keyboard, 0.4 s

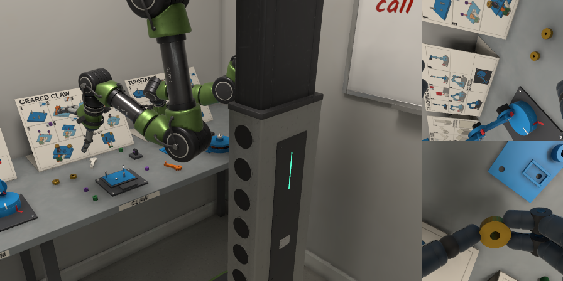R -228 632 1562, 0 100 0, -12 0 -99, 20, tips 0 -18 129, 12 18 130, -12 19 131. L -465 460 1177, -68 56 47, 46 83 -32, 126, tips 0 75 145, 12 -74 147, -12 -74 147. Base. Camera 692, 0 39 92, 100 1 0

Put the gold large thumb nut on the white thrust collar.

R> d50 r15 s5 q4 x15 index 0 -2 -1 middle 0 -2 -1
